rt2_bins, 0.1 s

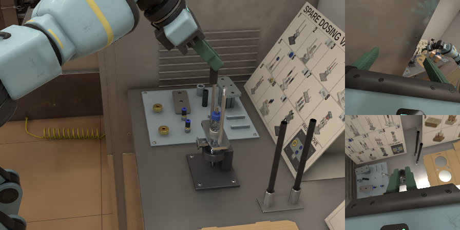R 529 -451 300, 65 -14 -75, -21 -98 0, 15. L 332 211 547, 70 -70 -14, -70 -71 7, 110. Base. Camera 210 -1063 646, 30 77 -56, 93 -35 2

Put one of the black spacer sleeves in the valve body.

0 134 126 127 128 128 128 254 128 128 128 128 128 128 0 128 128 128
